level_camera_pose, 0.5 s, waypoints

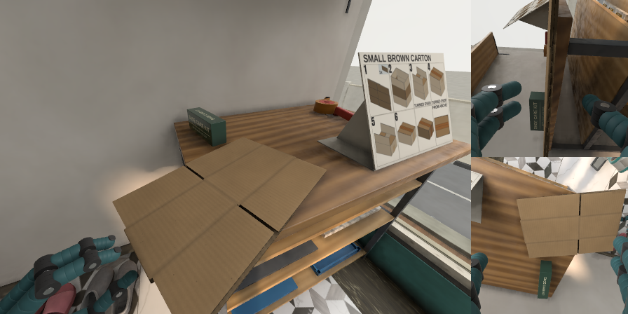R 154 -115 232, -13 98 14, -71 1 -70, 126, tips 0 -75 146, 12 74 147, -12 74 147. L -170 253 112, 68 0 73, 0 100 0, 64, tips 0 43 146, 12 -37 147, -12 -38 146. Base. Head -3 32. Camera 257, 0 53 85, 100 0 0
R538471308487598514429501430126t500500500i500500500m500500500 L457563278568500573500600500064t500500500i500500500m500500500 B500500500 E500500

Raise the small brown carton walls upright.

L464564284568500573500600500066t500499500i500496500m500497500
